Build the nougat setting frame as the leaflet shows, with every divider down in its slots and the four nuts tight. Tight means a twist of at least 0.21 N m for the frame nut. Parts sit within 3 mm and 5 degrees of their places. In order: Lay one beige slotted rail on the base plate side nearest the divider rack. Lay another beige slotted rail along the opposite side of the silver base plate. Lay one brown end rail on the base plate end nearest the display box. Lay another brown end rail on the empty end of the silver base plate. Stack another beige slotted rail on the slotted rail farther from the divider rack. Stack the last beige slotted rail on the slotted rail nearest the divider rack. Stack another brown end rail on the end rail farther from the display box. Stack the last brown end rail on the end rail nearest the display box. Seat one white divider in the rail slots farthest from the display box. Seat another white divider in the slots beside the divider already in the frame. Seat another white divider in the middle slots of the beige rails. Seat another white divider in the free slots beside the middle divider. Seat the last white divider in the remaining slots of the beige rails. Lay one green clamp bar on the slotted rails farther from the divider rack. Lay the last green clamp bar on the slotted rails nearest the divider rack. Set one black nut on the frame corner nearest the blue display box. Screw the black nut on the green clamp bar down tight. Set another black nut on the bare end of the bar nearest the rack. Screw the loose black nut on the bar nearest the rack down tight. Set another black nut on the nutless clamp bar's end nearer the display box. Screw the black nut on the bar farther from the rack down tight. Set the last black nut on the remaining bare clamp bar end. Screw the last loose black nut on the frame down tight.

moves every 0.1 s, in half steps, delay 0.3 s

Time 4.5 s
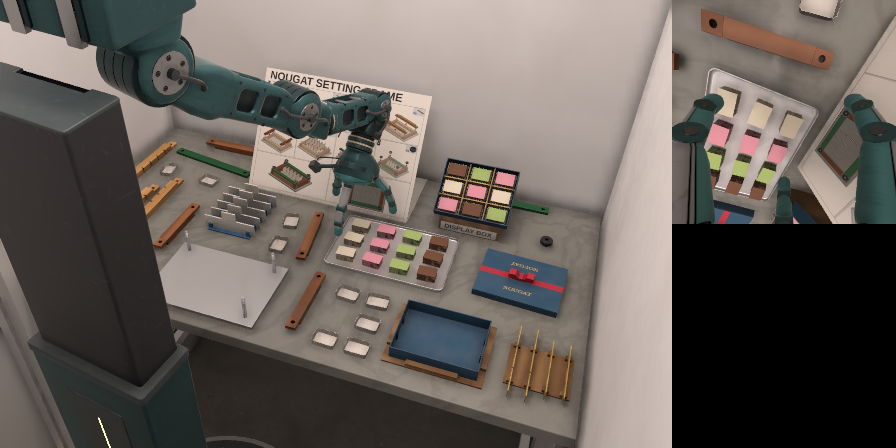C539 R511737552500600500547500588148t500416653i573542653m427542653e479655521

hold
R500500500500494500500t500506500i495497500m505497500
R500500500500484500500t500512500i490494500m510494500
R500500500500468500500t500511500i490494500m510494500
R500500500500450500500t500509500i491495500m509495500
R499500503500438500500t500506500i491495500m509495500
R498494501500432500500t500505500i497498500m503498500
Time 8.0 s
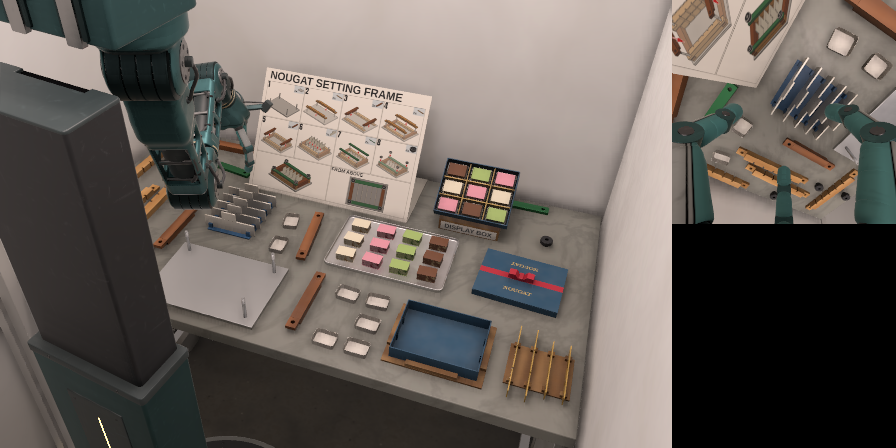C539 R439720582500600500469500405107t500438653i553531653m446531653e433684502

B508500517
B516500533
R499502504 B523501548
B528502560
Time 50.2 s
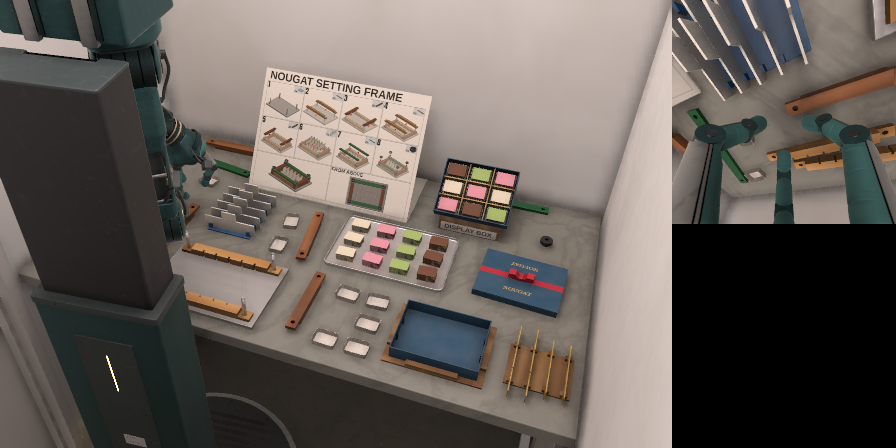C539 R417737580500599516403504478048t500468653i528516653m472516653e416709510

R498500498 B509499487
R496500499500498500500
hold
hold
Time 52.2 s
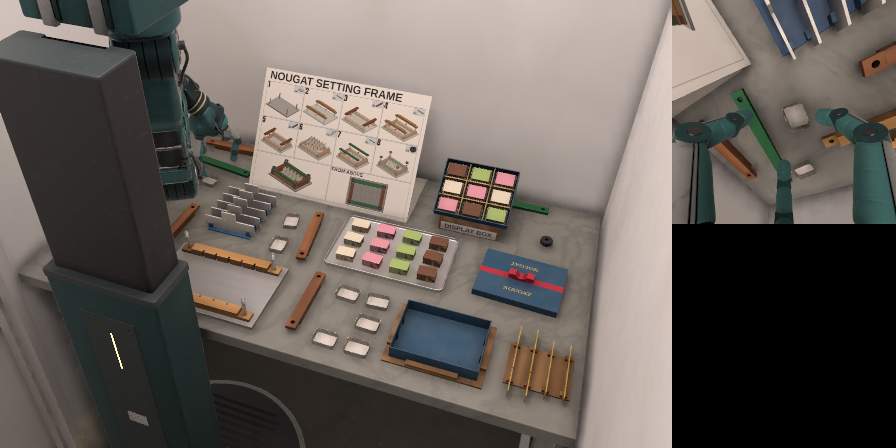C539 R421738611501600506401502484084t500450653i544525653m456525653e414703547

R514498542
R514496527
R516498525
R517502531
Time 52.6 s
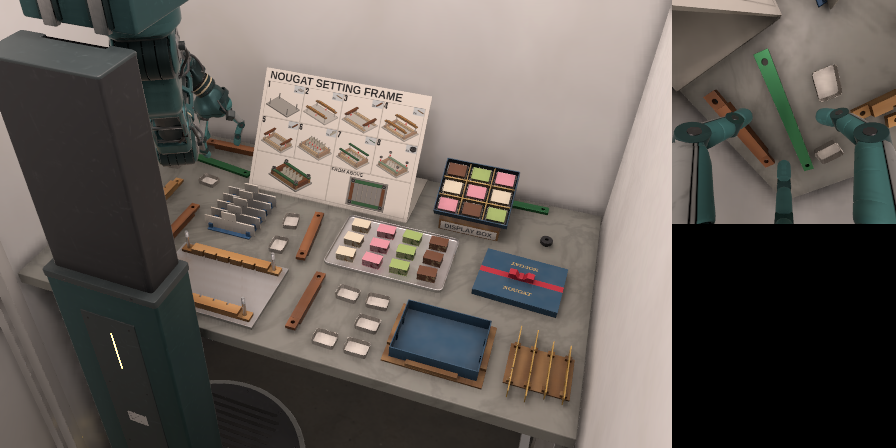C539 R422738626500600500401500484084t500450653i544525653m456525653e414696561

R522504542
R525506548
R521506538
R514506524500500500500
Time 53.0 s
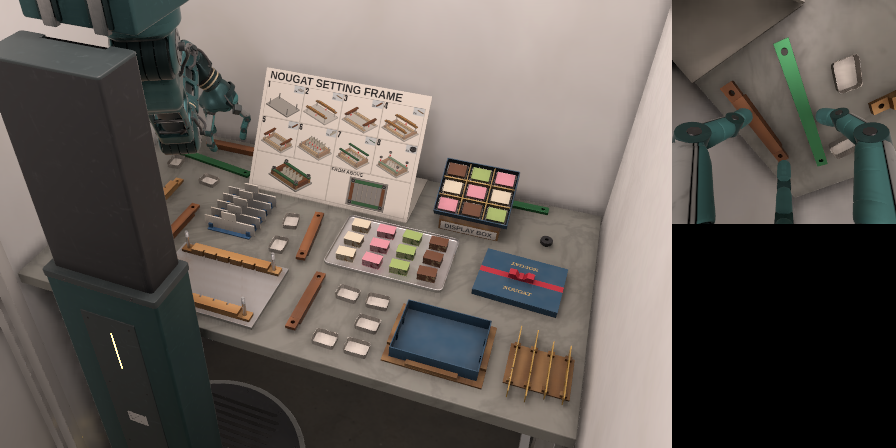C539 R426738633500600500401500484084t500450653i544525653m456525653e415692567

R506504509
hold
hold
R498512502
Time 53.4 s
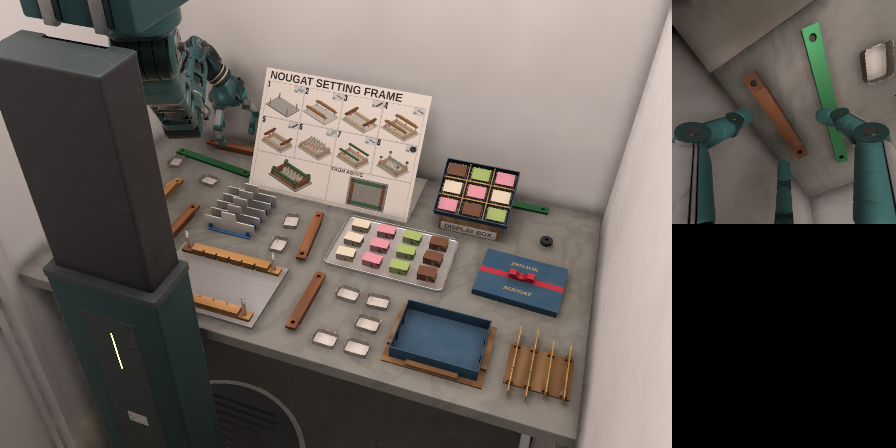C539 R430739640500600499401500484084t500450653i544525653m456525653e416688572

R498526502
R500536502500498500500
R500542500
R500536498
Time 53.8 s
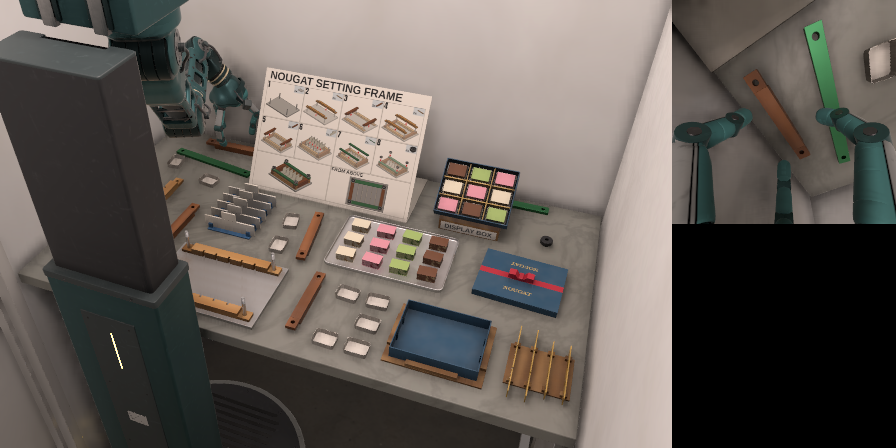C539 R430741640500600500401500484084t500450653i544525653m456525653e416688572

R500526498
R500520500
R498516500
hold
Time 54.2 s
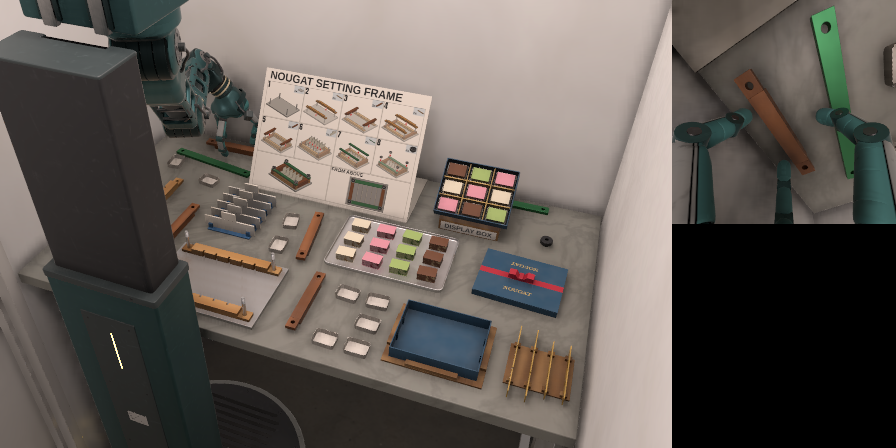C539 R430749640500600500401500483084t500450653i544525653m456525653e416688571

R500502500
hold
hold
Rt500506500i495497500m505497500
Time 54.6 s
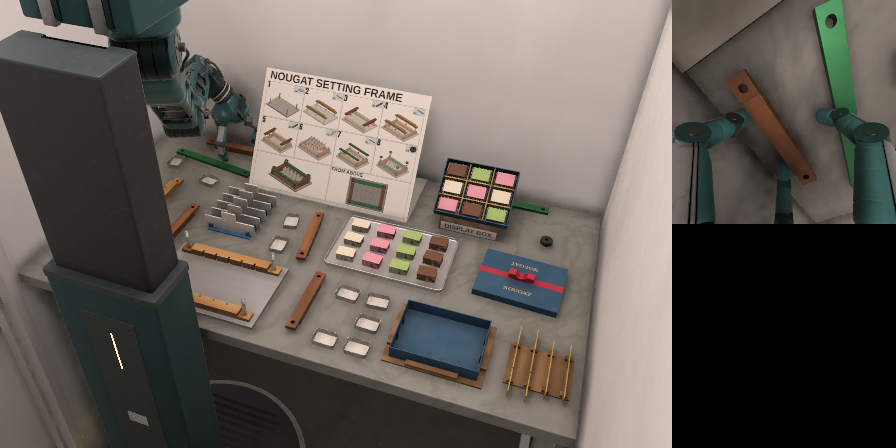C539 R430751640500600500401500483085t500450653i544525653m456525653e416688572

Rt500511500i490494500m510494500
Rt500512500i490494500m510494500
Rt500512500i489494500m511494500
Rt500511500i489494500m511494500
Rt500513496i484491495m516491495
Rt500525489i469482484m531482484
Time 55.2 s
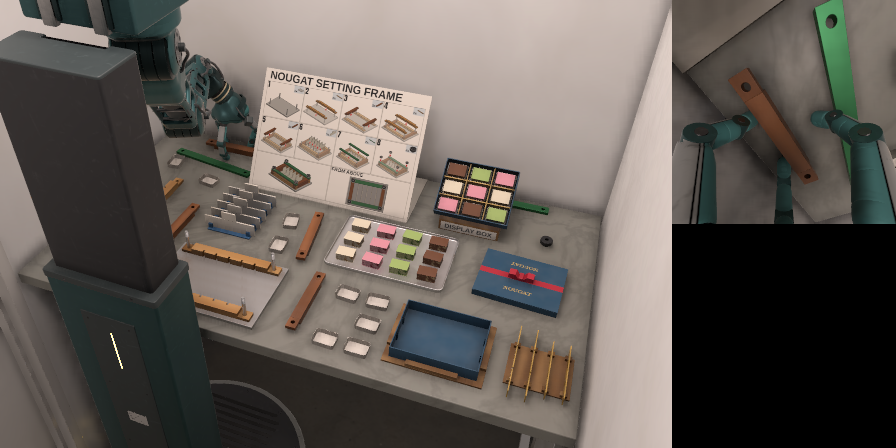C539 R430751640500600500401500483064t500461653i536521653m465520653e416688572

Rt500531485i464479477m536479477
Rt500519492i476486486m522487487
Rt500505499i481489492m510494496
Rt500498502i481489492m503498499
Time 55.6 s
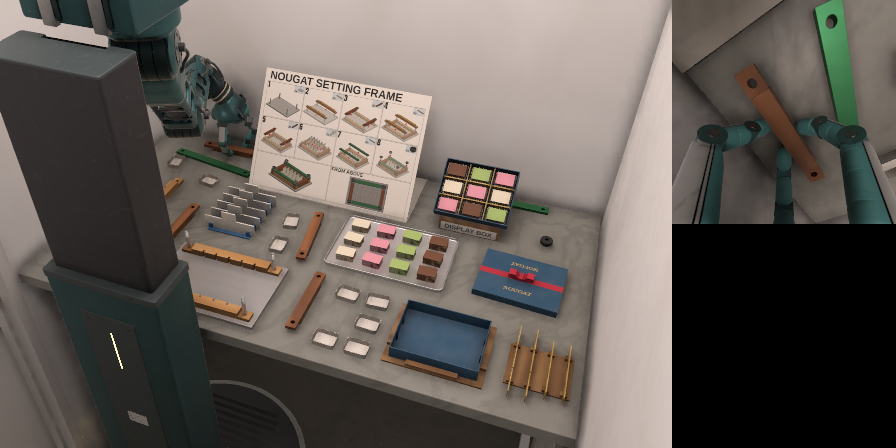C539 R430752640500600500401500483024t500481647i521512649m484509647e416688572

R500492500t500497502i483490492m501499500
R498480500t500497502i484491493m501500500
R500462500t500497501i485491493m499500500
R499446496i486492494
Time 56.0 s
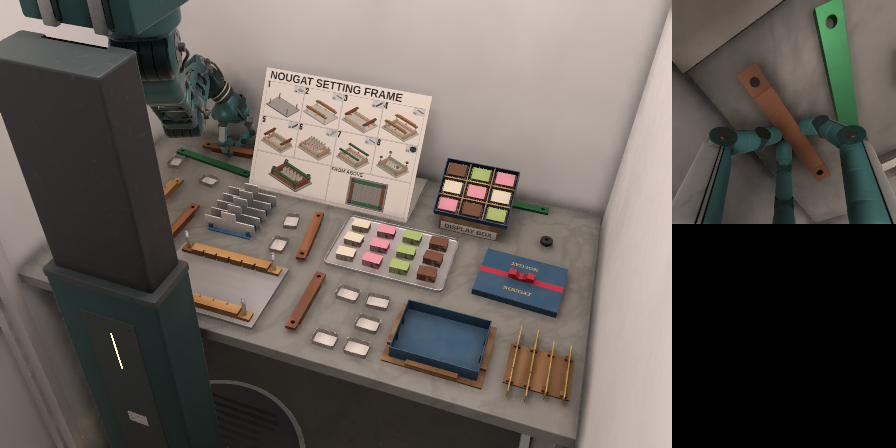C539 R430751640500600500401500484018t500487646i524514651m490506646e416688571

R500438490504502501500
R500436484508502500500t500499500i487493494
R501442479518512500500i488493495m500500501
R498450474531526501500
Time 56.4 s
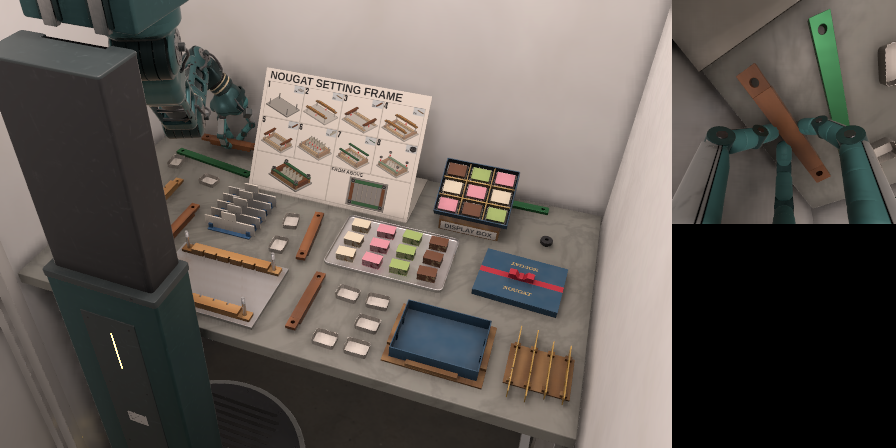C539 R430742640500600501401500484021t500484648i523513651m488507646e416689570

R497462470540538503500
R497470468543548507500
R497478470544550513500
R498482472543550519500
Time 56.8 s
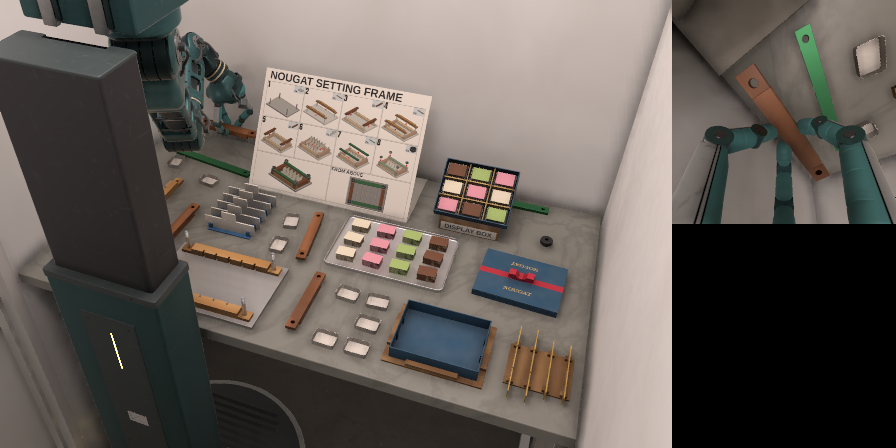C539 R429730635501598519400501497022t500483648i523513651m487507647e416696560

R498488472544546523500
R497492470545544525500
R497494468544544529500
R496494466540544534500
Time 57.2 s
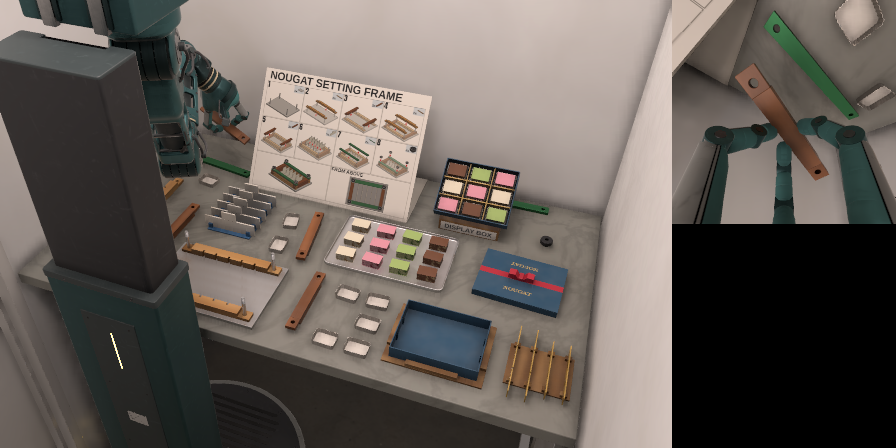C539 R429725630503587549406486532022t500483648i523513651m487507648e417703546

R497496468535540537500
R499498469527536539500
R500500471519532539500
R498500474514528536500
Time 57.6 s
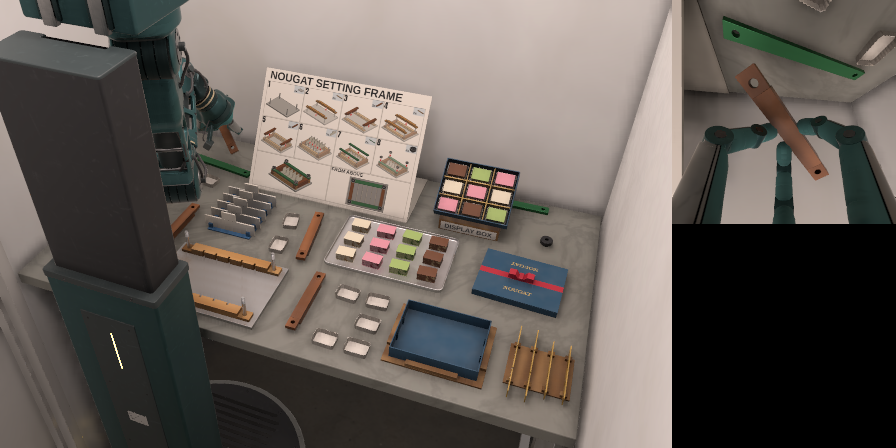C539 R428723623506568573427453550022t500483648i523513651m487507648e418707531

R498500472514528536500
R497502468514530542500
R498502466511532549500
R498500464510536553500
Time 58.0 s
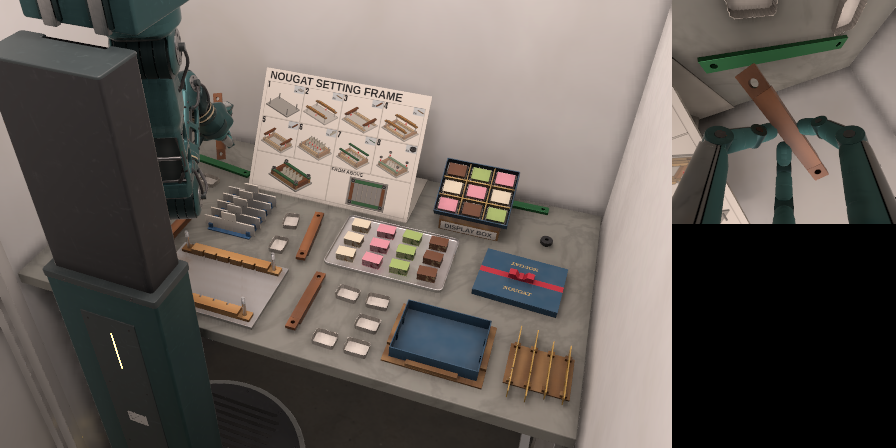C539 R428723617507559581456429555022t500483648i523513651m487507648e419709522

R497498462507538556500
R497500462503536559500i489494495
R497500462501536557500
R497500460499538558500
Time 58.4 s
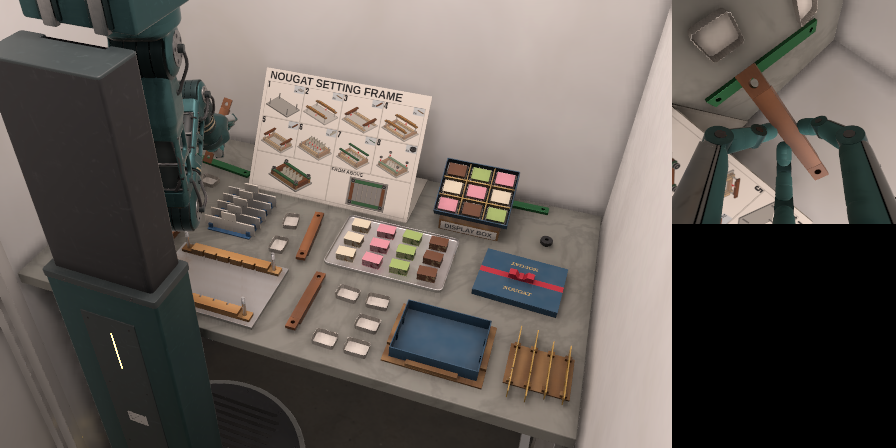C539 R427723610507555584500416555022t500483648i523513651m487507648e420709513

R497500462496538556500
R498500464494540555500
R496498464490540554500
R496498464488542554500
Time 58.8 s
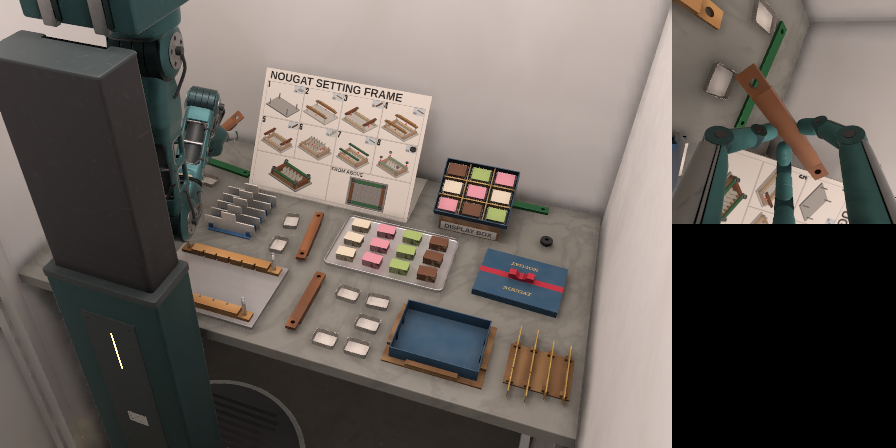C539 R427723601507558581550427547022t500482648i523513651m487507648e417708506

R498498464485544553500
R498496464482544549500
R496498464478544546500
R497498468474546541500
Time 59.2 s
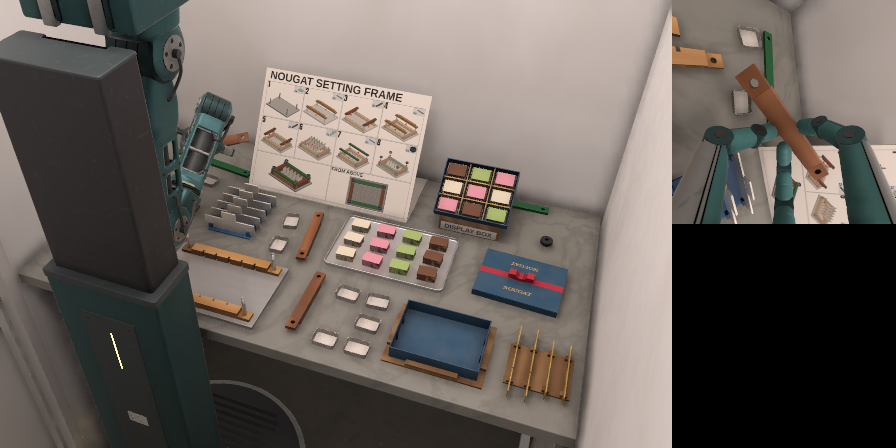C539 R426723593506567574586458530022t500482648i523513651m487507648e413707502

R498498484469544536500
R501500504464540531500
R502502520466536524500
R504502526476534520500
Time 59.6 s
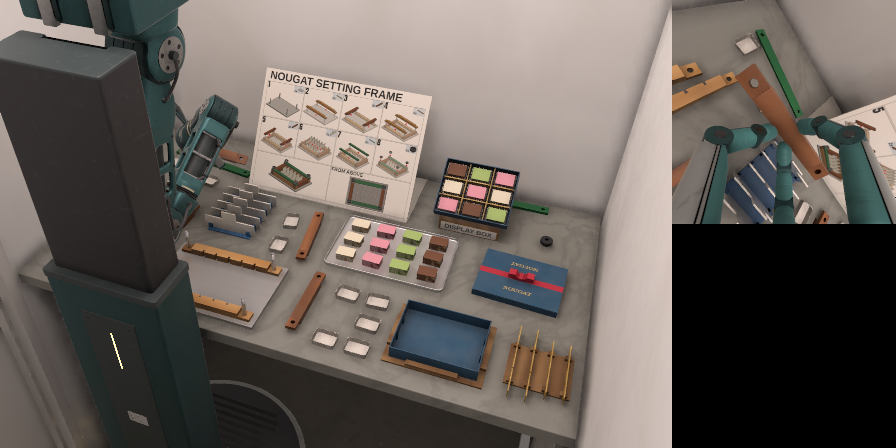C539 R425722585505580559600492502022t500482648i523513651m487507648e412707503

R503502532478538519500
R503504542474546520500
R502510547467542516500
R503518538461526509500
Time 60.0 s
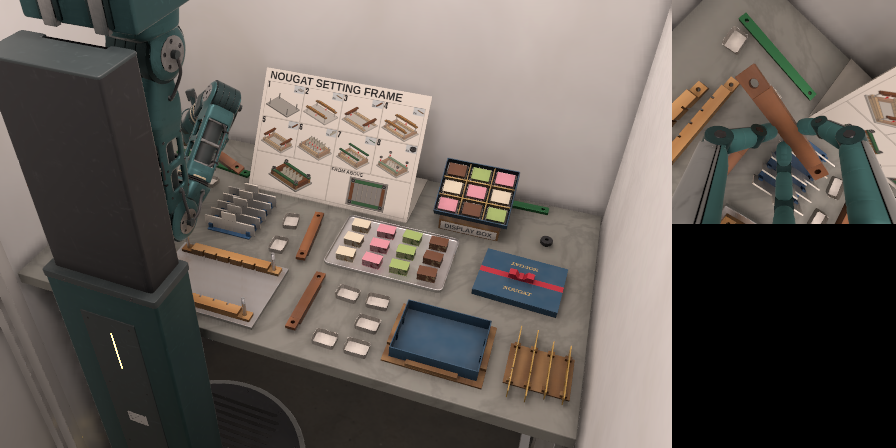C539 R426723589503592539596507475022t500482648i523513651m487507648e419709514

R504520526466512506500
R503520514482504502500
R501514504
R500506498500500500500
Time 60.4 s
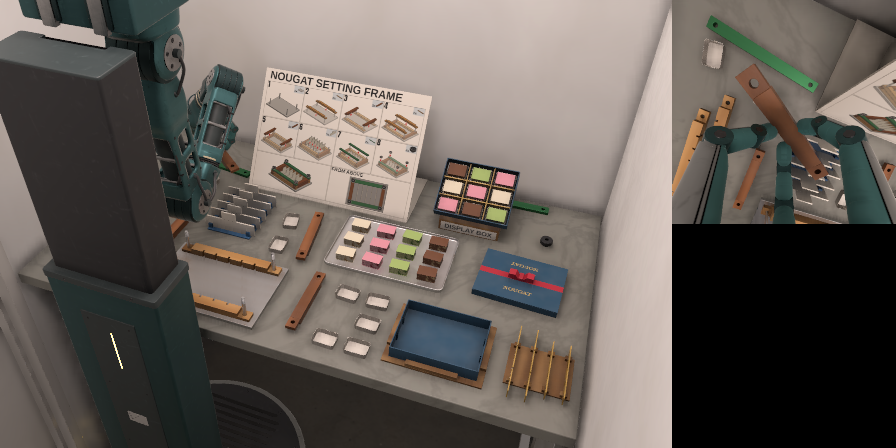C539 R426726597501599513586506450022t500482648i523513651m487507648e424708530

R500500498
hold
R500500502
hold
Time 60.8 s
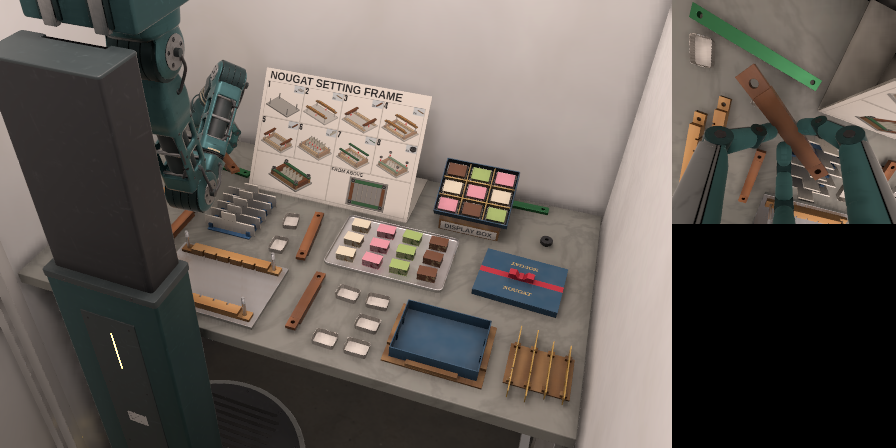C539 R426729598500600508586504448022t500482648i523513651m487507648e425707531

hold
B494500496
B483500488
B471501479
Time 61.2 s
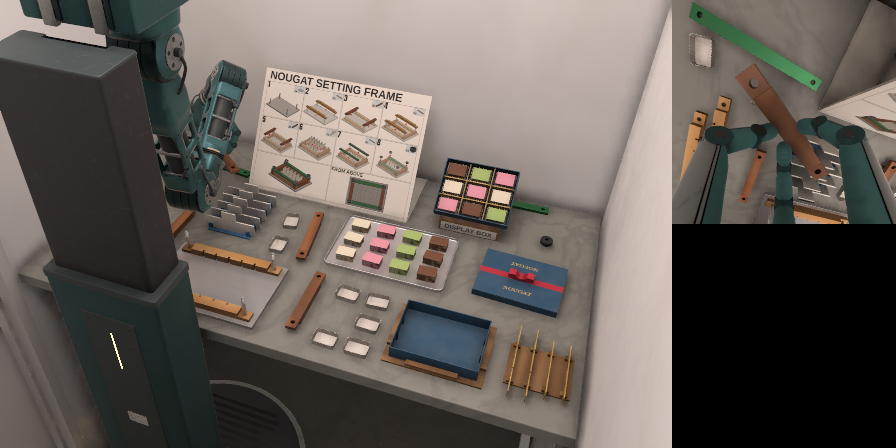C539 R426729598500600508586504448022t500482648i523513651m487507648e425707531

R498496492 B461501470
B451502465
B443502460
B438503456
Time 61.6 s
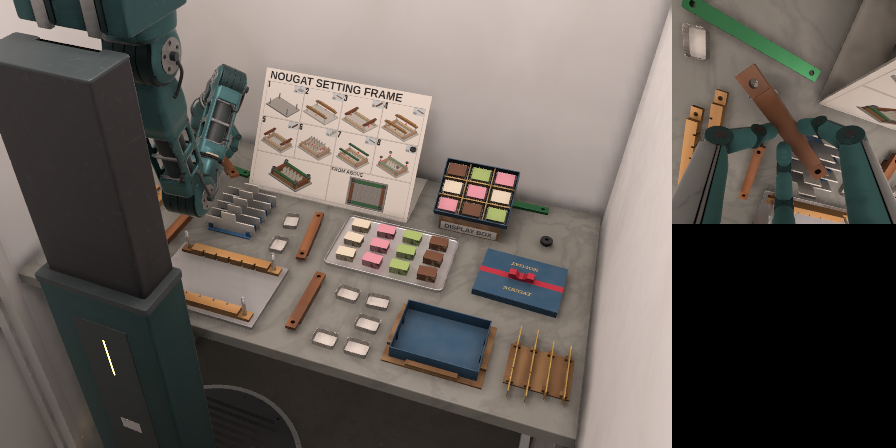C539 R428729590501600508583504445022t500482648i523513651m487507648e422707520

B435503454
B435503454
B436503456
R500500500 B440503458
